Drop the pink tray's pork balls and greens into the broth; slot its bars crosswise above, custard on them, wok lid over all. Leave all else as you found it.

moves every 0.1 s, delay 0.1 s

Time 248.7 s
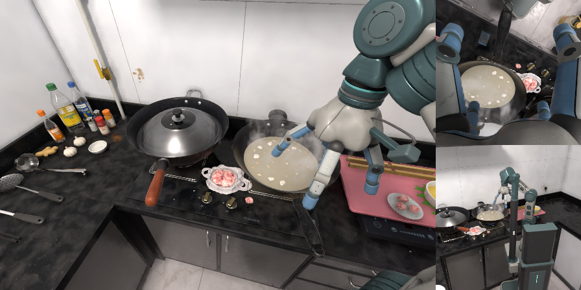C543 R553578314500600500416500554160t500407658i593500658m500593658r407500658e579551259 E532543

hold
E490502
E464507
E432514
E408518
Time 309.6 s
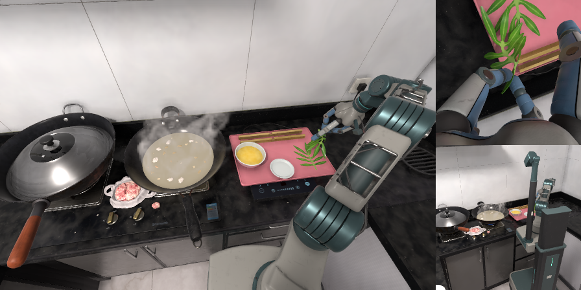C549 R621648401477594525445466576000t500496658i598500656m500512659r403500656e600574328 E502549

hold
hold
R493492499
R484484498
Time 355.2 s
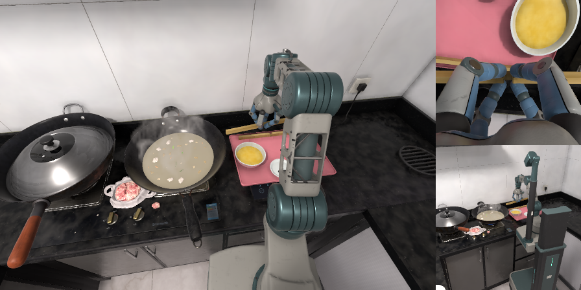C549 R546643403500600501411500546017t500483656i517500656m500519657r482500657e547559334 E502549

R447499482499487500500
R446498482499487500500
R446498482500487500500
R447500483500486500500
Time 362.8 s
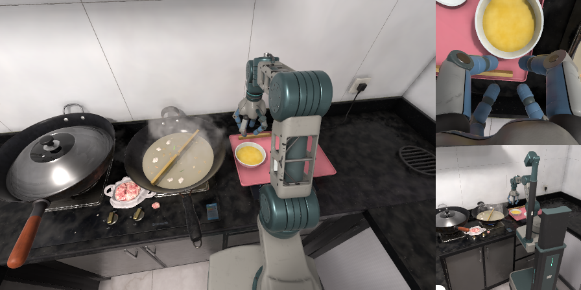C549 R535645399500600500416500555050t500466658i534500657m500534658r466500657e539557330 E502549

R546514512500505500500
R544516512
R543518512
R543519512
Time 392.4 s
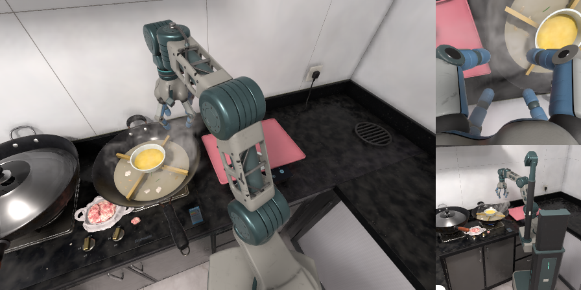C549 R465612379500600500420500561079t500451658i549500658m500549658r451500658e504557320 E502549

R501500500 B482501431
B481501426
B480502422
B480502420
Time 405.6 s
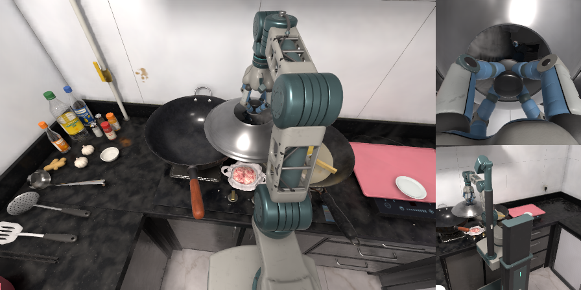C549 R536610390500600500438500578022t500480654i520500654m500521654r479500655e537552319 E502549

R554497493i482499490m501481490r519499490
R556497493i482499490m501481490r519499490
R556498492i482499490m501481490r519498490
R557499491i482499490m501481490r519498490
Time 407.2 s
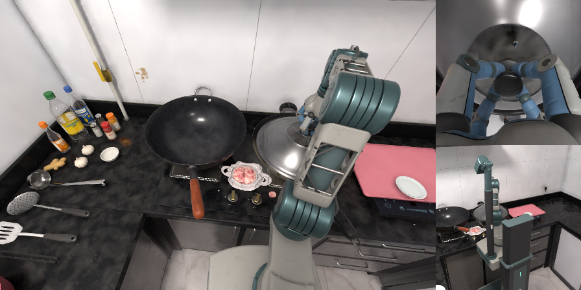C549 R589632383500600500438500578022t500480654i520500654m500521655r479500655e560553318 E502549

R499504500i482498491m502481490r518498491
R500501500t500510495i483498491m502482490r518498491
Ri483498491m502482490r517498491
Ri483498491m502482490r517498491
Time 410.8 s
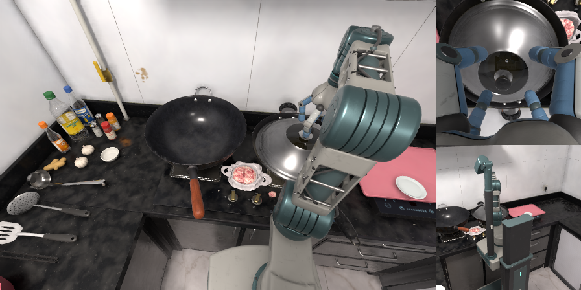C549 R583611367500600500438500578089t500446657i554500658m500554658r446500658e553549301 E502549

hold
hold
hold
hold
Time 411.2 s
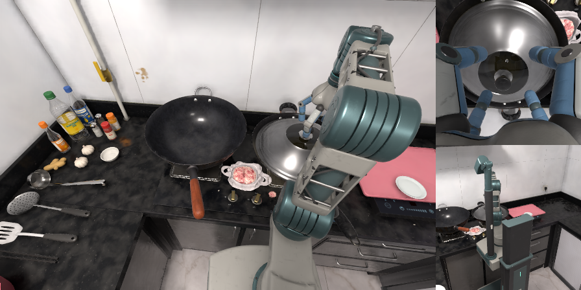C549 R583611367500600500438500578089t500446657i554500658m500554658r446500658e553549301 E502549

hold
hold
hold
hold
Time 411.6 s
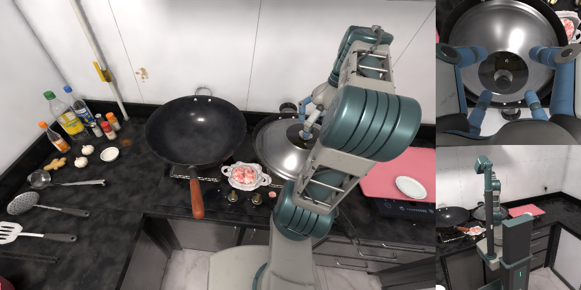C549 R583611367500600500438500578089t500446657i554500658m500554658r446500658e553549301 E502549

done
